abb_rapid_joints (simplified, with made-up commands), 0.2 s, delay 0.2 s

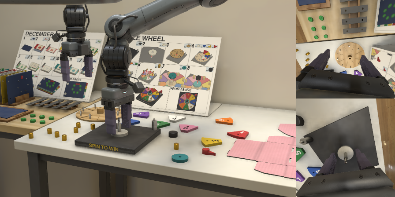R joints 72 5 -118 104 -65 -24 110, 270 1 41, 0 0 -100, -98 20 0, 61. L joints 89 45 -113 100 -67 -5 38, 463 262 141, 0 0 -100, 96 -28 0, 94. Torso joints 597. Base. Camera -765 -542 421, 89 39 -24, 40 -92 -1
T_ROB_R: MoveAbsJ [72.5,4.6,-118.2,104.1,-65.3,-24.0,110.0], v10, fine, tool0;
T_ROB_R: g_MoveTo 60.9;
T_ROB_L: MoveAbsJ [88.6,44.8,-112.7,100.1,-66.9,-4.9,38.3], v10, fine, tool0;
T_ROB_L: g_MoveTo 94.0;
Set_torso [596.6];
Set_base [0.0,0.0,0.0];

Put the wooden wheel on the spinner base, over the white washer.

T_ROB_R: MoveAbsJ [78.6,6.1,-114.6,112.4,-70.0,-20.2,114.6], v200, fine, tool0;
T_ROB_L: MoveAbsJ [82.0,29.9,-117.0,88.2,-58.7,-6.2,15.8], v300, fine, tool0;
T_ROB_L: g_MoveTo 54.0;
Set_base [-0.1,0.0,0.0];
